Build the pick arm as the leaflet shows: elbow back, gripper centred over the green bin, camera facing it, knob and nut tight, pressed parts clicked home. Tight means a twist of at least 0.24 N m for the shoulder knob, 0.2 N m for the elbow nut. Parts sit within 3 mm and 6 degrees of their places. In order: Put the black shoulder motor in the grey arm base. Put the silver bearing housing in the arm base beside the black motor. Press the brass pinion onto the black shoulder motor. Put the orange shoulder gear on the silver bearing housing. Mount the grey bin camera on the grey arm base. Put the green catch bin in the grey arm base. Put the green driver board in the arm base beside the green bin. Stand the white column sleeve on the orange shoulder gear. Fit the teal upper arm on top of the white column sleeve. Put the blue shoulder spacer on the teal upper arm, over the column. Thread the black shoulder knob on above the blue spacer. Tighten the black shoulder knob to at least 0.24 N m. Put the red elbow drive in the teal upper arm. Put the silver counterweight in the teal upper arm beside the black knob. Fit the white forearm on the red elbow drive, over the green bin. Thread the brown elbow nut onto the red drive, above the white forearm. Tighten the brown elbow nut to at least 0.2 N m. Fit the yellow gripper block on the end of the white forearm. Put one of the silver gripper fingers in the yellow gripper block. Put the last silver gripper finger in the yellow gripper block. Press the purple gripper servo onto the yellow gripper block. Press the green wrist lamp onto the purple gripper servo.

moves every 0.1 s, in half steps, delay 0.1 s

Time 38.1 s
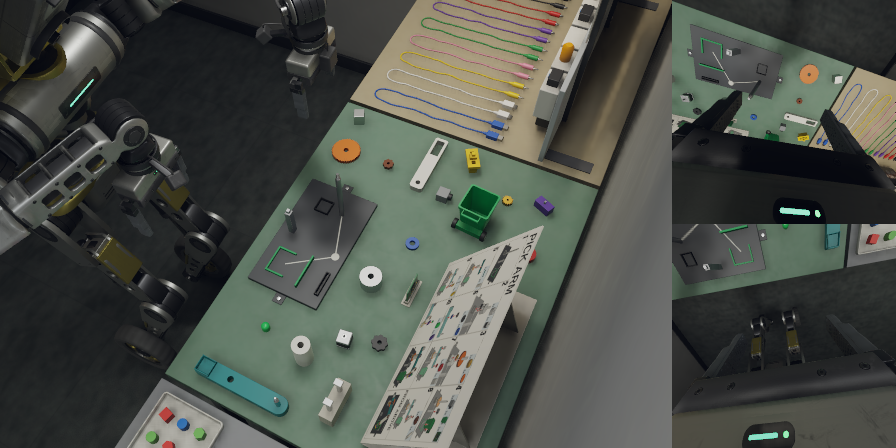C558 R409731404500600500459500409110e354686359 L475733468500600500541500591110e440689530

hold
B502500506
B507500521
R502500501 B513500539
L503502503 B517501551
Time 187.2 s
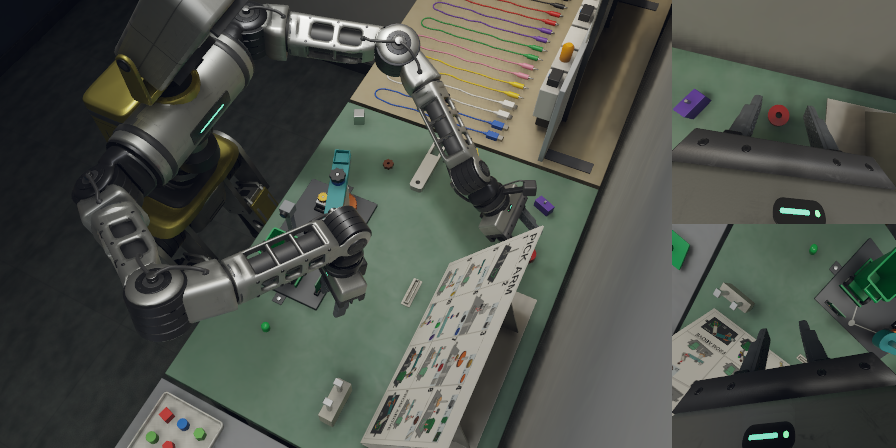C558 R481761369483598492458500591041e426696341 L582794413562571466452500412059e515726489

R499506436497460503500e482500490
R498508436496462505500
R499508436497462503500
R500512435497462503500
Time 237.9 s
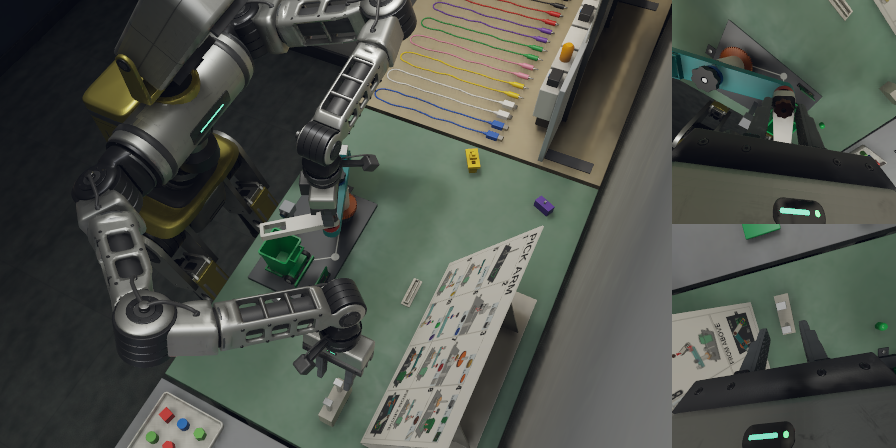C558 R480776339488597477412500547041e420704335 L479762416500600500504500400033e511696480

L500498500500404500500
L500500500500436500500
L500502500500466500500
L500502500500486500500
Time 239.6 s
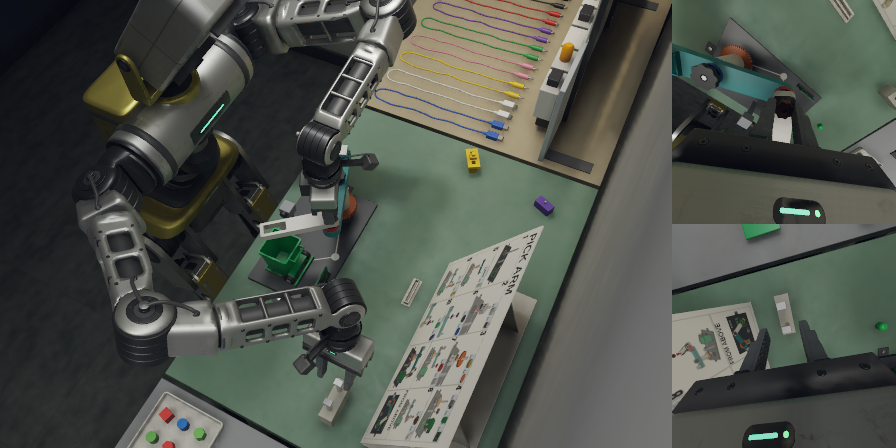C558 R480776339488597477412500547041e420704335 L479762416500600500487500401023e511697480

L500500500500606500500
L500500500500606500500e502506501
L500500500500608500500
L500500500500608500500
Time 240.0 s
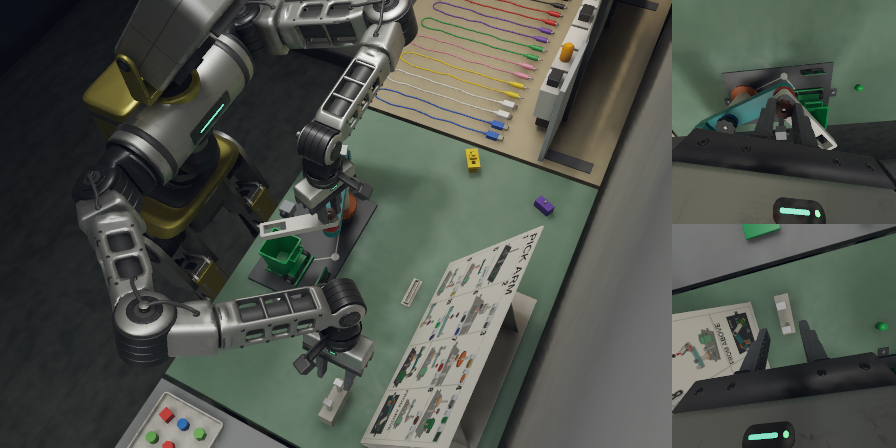C558 R480776339488597477412500547041e420704335 L479762416500600500421500439023e512700481

L500500500500608500500
L500498500500608500500
L500498500500606500500
L500498500500606500500
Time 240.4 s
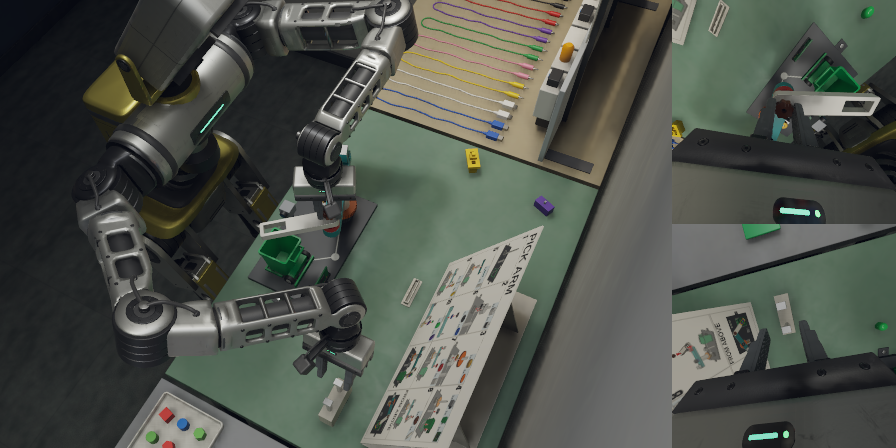C558 R480776339488597477412500547041e420704335 L479762416500600500401500513023e512703480

L500498500500608500500
L500498500500608500500
L502498501498608499500
L502498501498606499500e501504503
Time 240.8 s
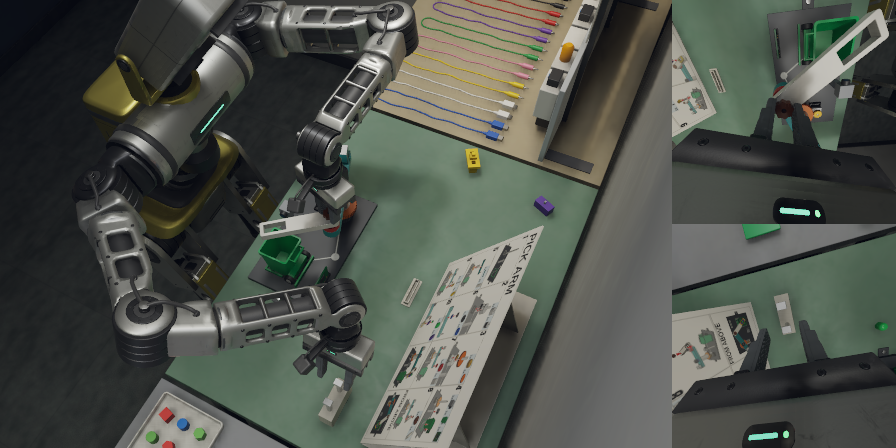C558 R480776339488597477412500547041e420704335 L479762416500600500439500579023e513706480

L502498501500606500500
L500498500500608500500
L500498500500608500500
L500498500500606500500
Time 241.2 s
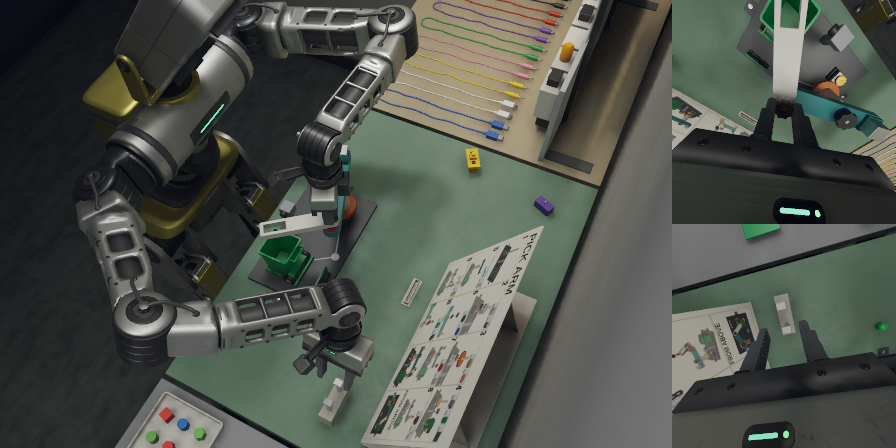C558 R480776339488597477412500547041e420704335 L479762416500600500503500600023e513708480

L500498500498606499500
L500498500498608499500
L500498500500608500500e500500500
L500498500500608500500
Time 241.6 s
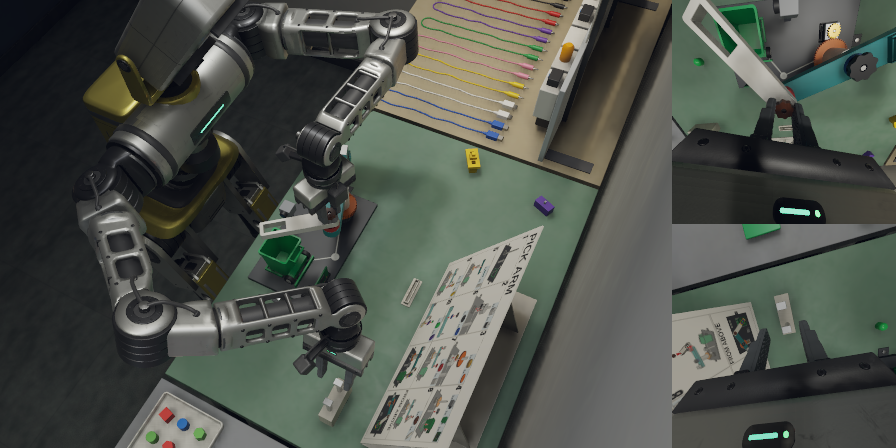C558 R481776339488597477412500547041e420704335 L479762417500600500579500561023e513710480

L500498500500608500500
L500498500500584500500
L500498500500542500500
hold
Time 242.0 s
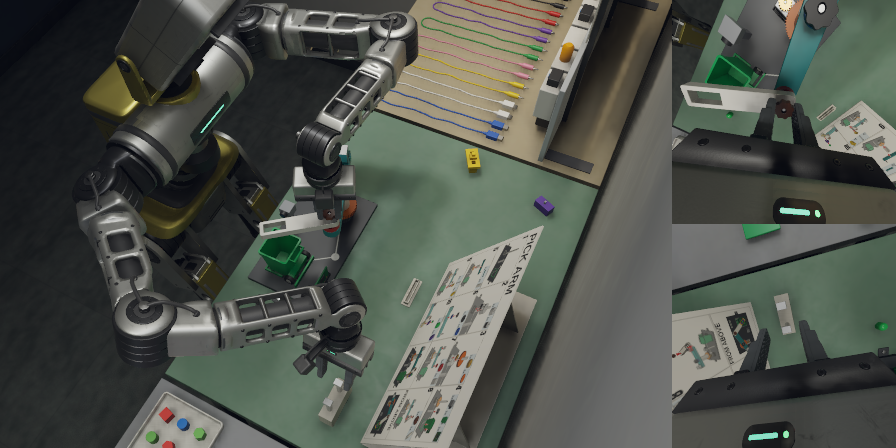C558 R480776339488597477412500547041e420704335 L479763417500600500600500493023e513711480

hold
L500498500500500500510
hold
hold
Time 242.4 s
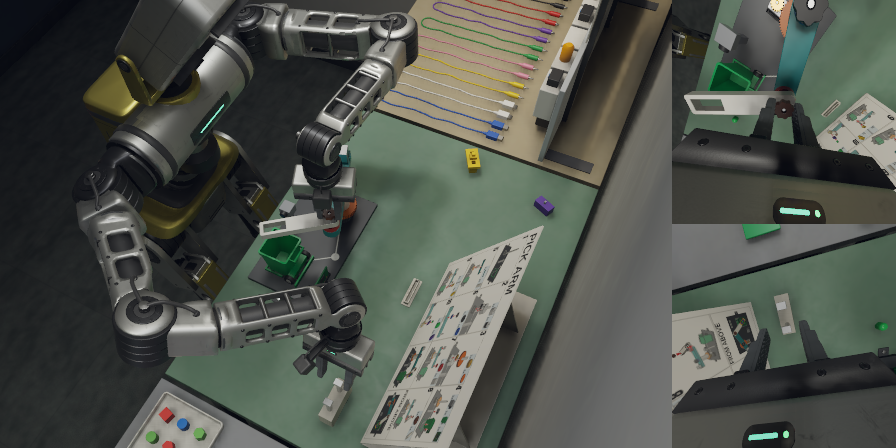C558 R480776339488597477412500547041e420704335 L479762416500600500599500488033e513711480

hold
L500500500500492500500
L500500500500454500500
L500500500500412500500
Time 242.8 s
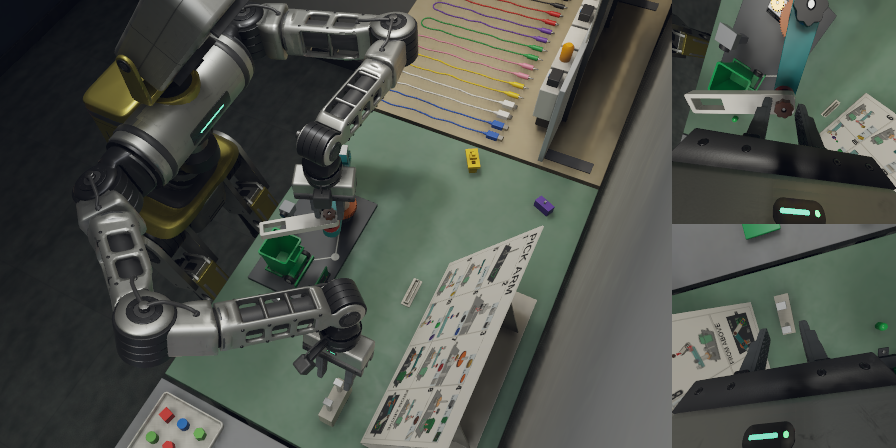C558 R480776339488597477412500547041e420704335 L479762416500600500599500490033e513711480

L500500500500392500500
L500500500500388500500
L500500500500386500500e499486502
L500500500500386500500
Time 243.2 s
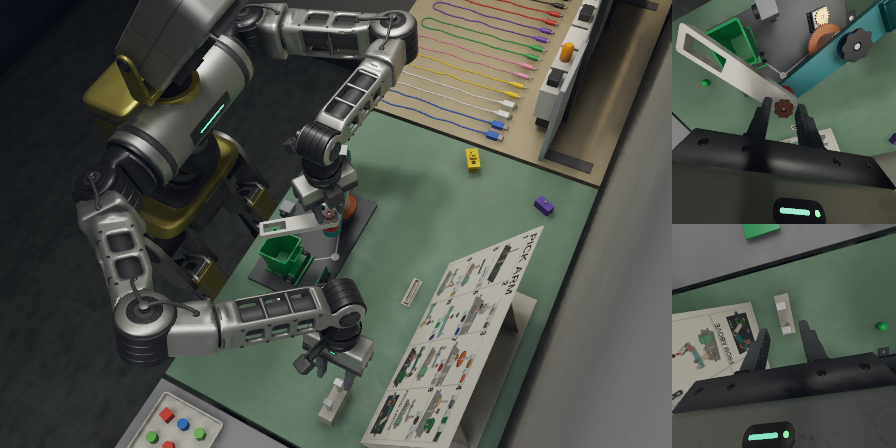C558 R480776339488597477412500547041e420704335 L479762417500600500582500557033e513710480

L500500500500388500500
L500500500500388500500
L500500500500388500500
L500500500500386500500
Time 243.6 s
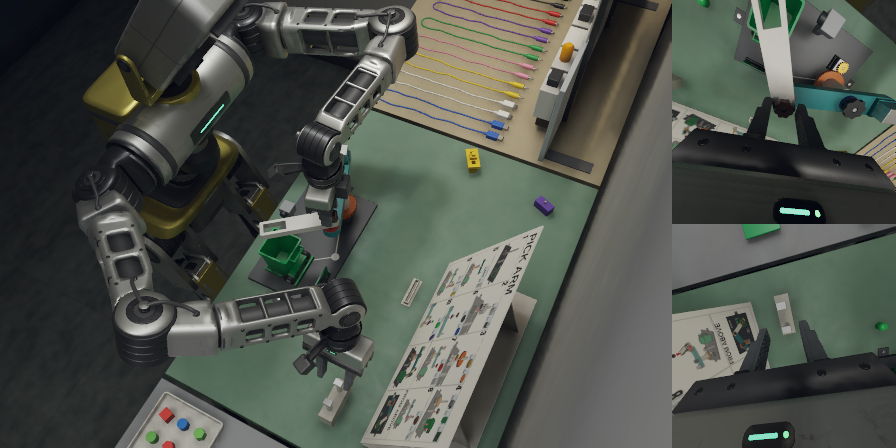C558 R480776339488597477412500547041e420704335 L479762416500600500523500597033e513708480

L500500500500386500500
L500500500500388500500e498482504
L500500500498388499500
L500500500500388500500
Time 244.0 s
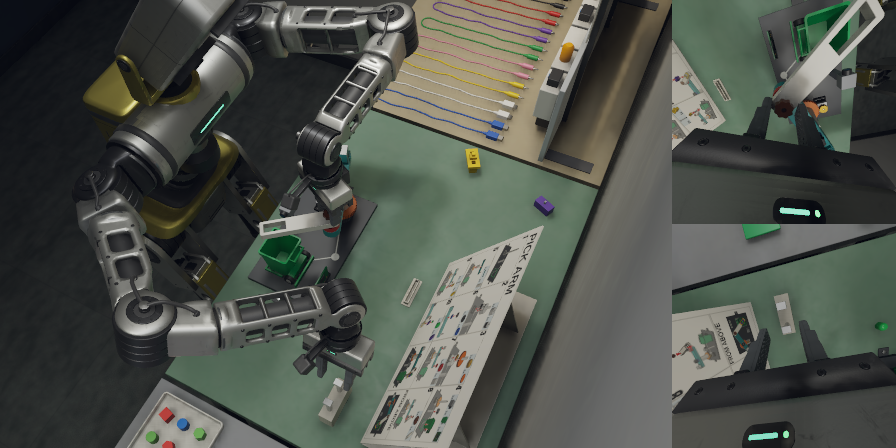C558 R480776339488597477412500547041e420704335 L479762417500600501444499583033e513705480

L500500500500386500500
L500500500500386500500
L500500500500388500500
L500500500500388500500
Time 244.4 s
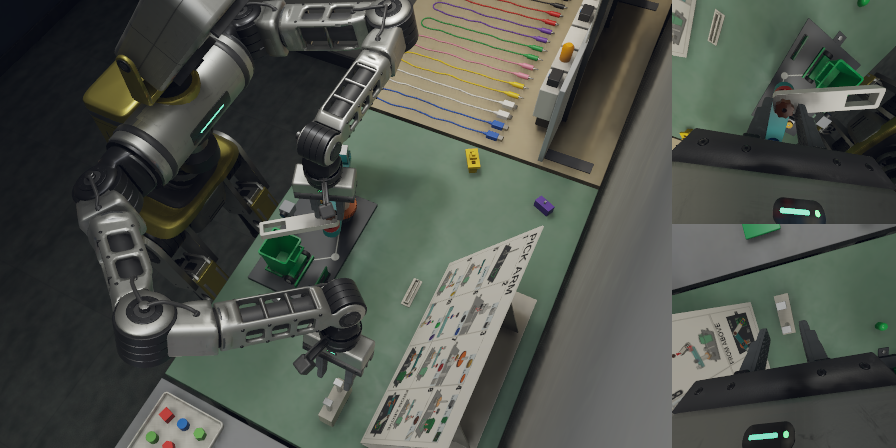C558 R480776339488597477412500547041e420704335 L479762416500600500400500504033e512703480

L500500500500388500500e496480500
L500500500500388500500
L500500500500386500500
L500500500500386500500
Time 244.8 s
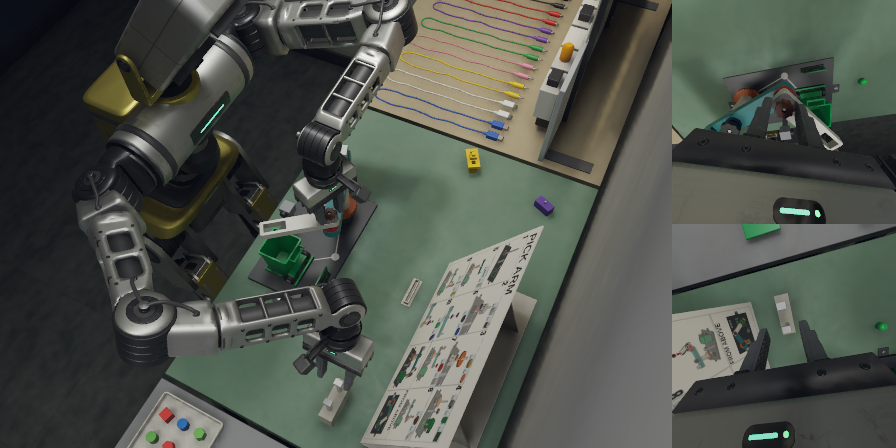C558 R480776339488597477412500547041e420704335 L479762416500600500429500430033e512699480

L500500500500388500500
L500498500500388500500
L500500500500388500500
L500500500500392500500e492476499
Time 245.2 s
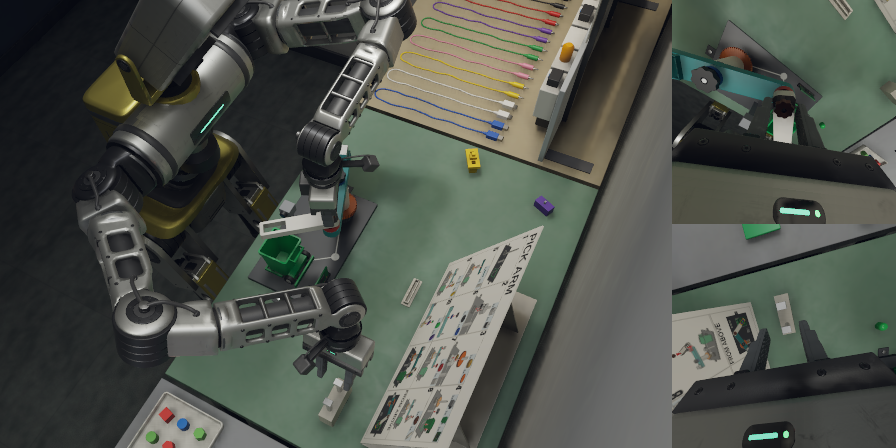C558 R480776339488597477412500547041e420704335 L479762416500600500493500400033e511696480

L500500500500420500500
L500500500500450500500
L500502500502478501500
hold
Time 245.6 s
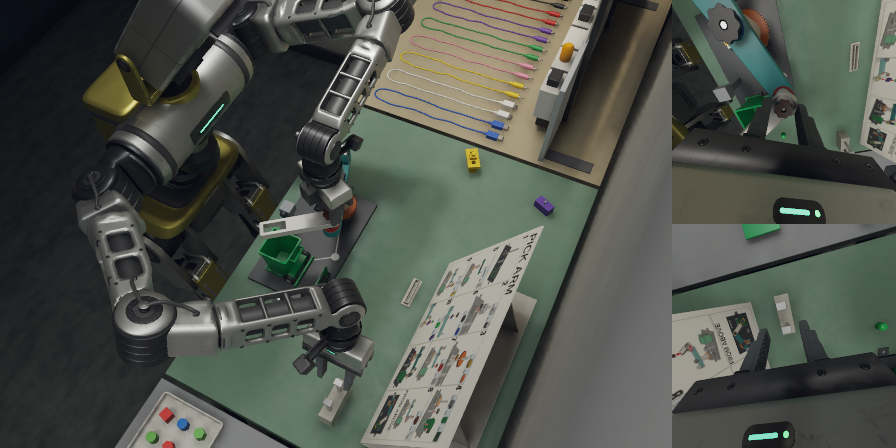C558 R480776339488597477412500547041e420704335 L479762416500600500559500419033e510693480

L500500500500500500500
L499500502500500500467
L500500500
hold
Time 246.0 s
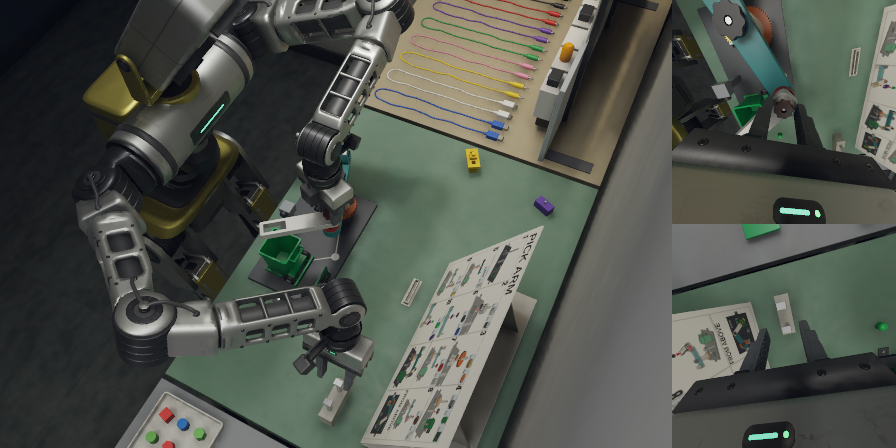C558 R480776339488597477412500547041e420704335 L479762417500600500562500421024e509693480

hold
L500500500500508500500
L500500500500544500500
L500500500500582500500
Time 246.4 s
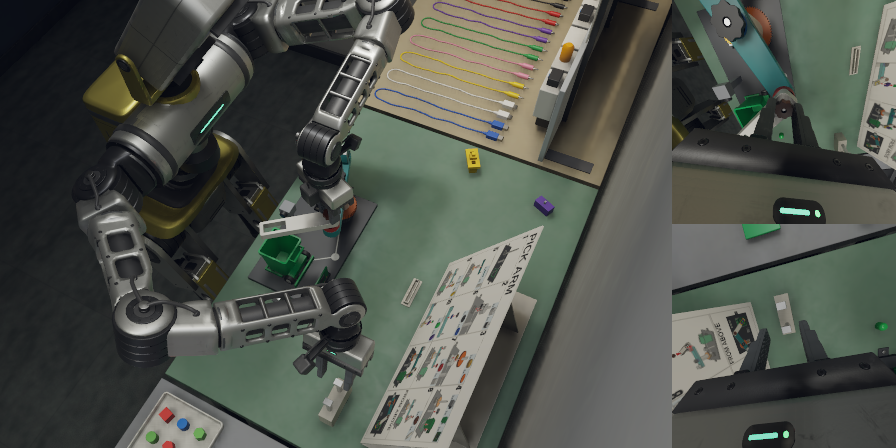C558 R480776339488597477412500547041e420704335 L479762417500600500557500418023e509693480

L500500500500602500500
L500500500500606500500
L500500500500608500500
L500500500500608500500
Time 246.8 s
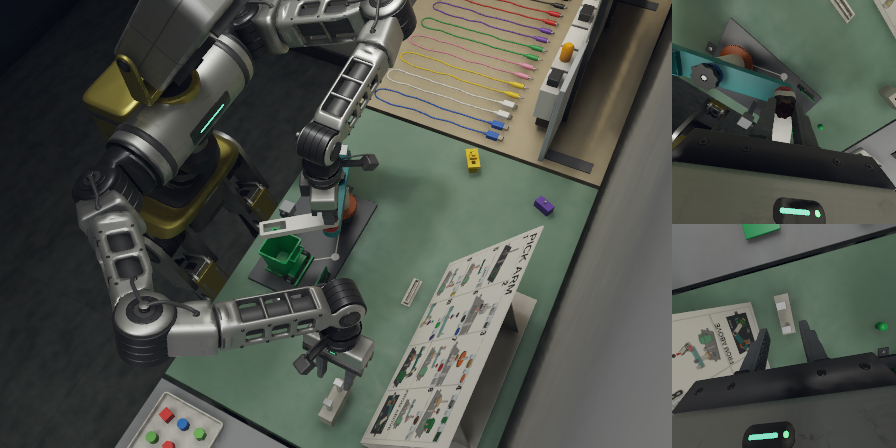C558 R480776339488597477412500547041e420704335 L479762416500600500487500401023e511697480

L500500500500608500500
L500500500500606500500e504510502
L500500500500606500500
L500500500500608500500
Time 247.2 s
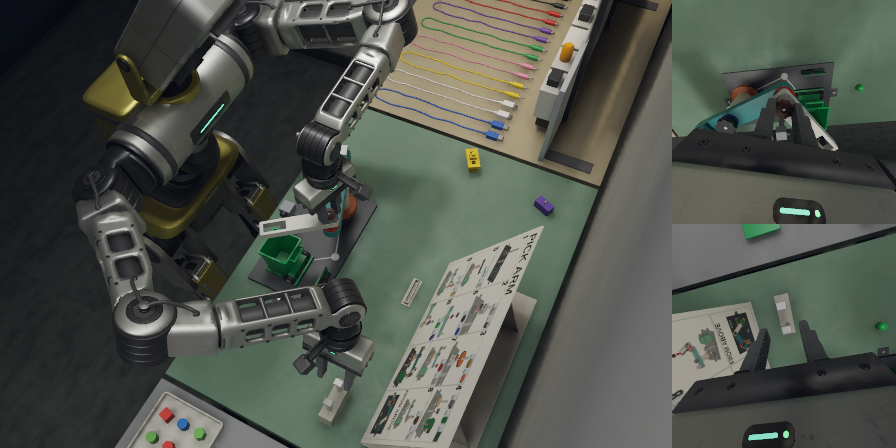C558 R480776339488597477412500547041e420704335 L479763416500600500427500432023e512700480

L500500500500608500500
L500500500500606500500
L500500500500606500500
L500500500500608500500
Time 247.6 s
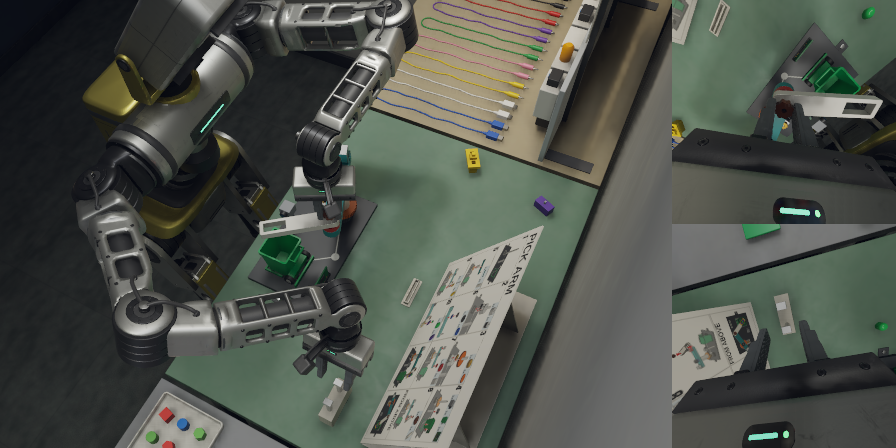C558 R480776339488597477412500547041e420704335 L479763416500600500401500513023e512703480

L500500500500608500500
L500500500500608500500e502508501
L500500500500608500500
L500500500500606500500
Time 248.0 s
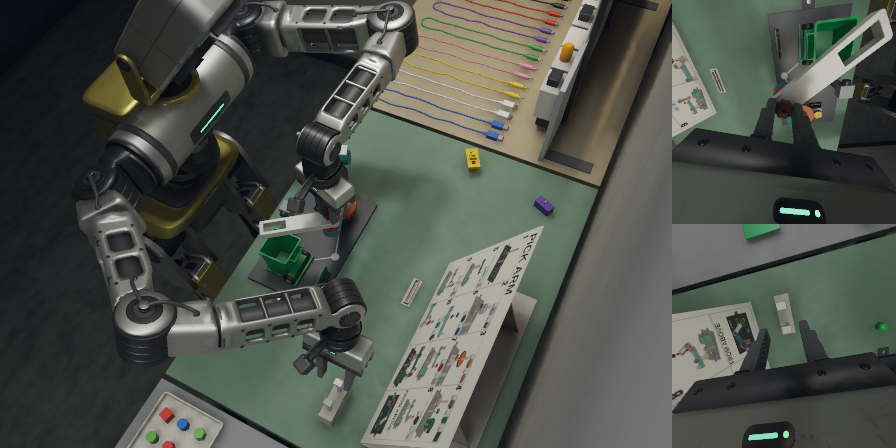C558 R480776339488597477412500547041e420704335 L479763416500600500439500580023e513706480

L502500501500606500500
L502500501500608500500
L500500500500608500500
L500500500500606500500
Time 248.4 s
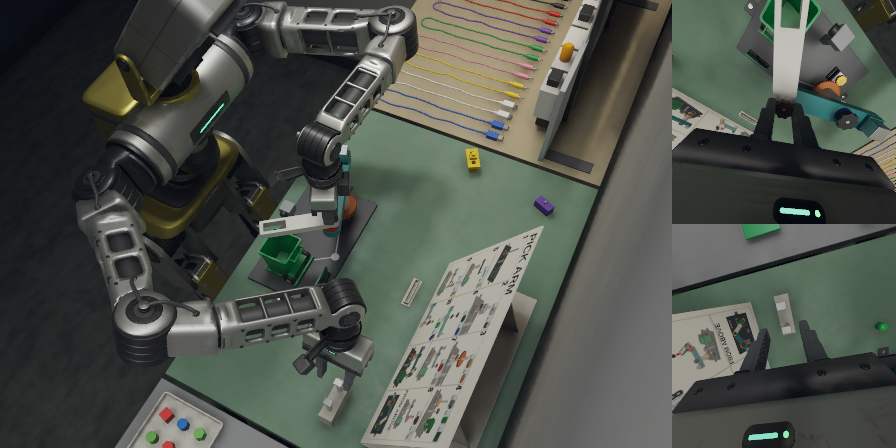C558 R480776339488597477412500547041e420704335 L479763416500600500513500599023e513708480

L500498500500606500500e500502500
L500498500500608500500
L500498500500608500500
L500498500500608500500
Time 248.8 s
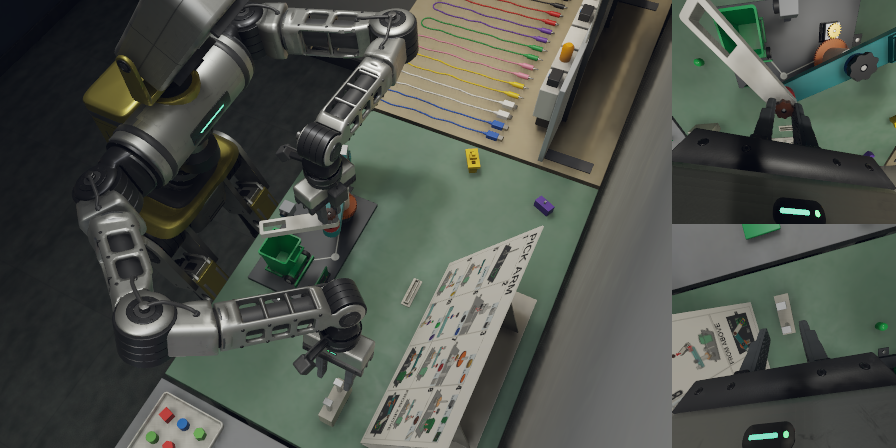C558 R480776339488597477412500547041e420704335 L479763417500600500579500561023e513710480

L500498500500608500500
L500498500500600500500
L500498500500564500500
hold
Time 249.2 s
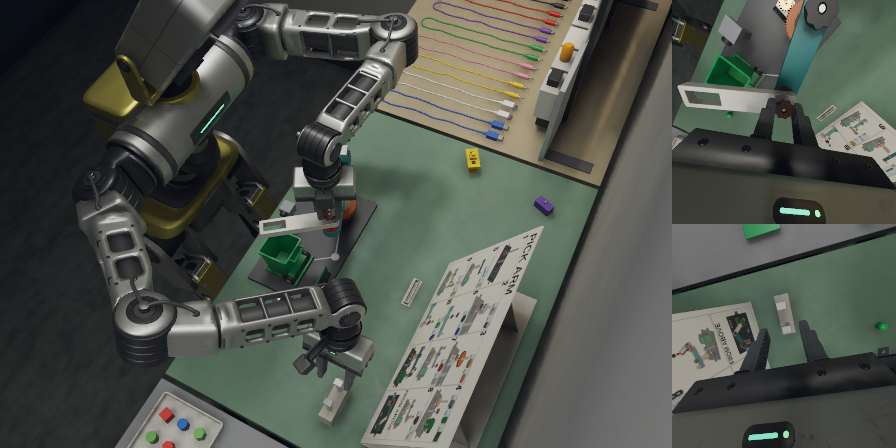C558 R481776339488597477412500547041e420704335 L479763417500600500600500492023e513712480

hold
hold
L500498500500500500510
hold
hold
